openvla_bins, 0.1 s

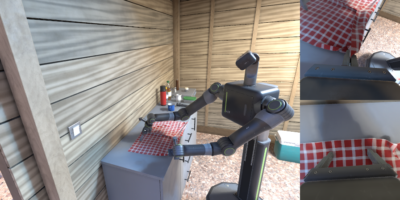R -61 326 1523, -35 83 44, 32 -34 89, 110. L 177 396 1239, -1 39 92, 100 -5 3, 2. Camera 830, -6 -94 -34

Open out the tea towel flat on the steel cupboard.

123 125 136 129 130 132 255 128 128 128 128 128 128 0
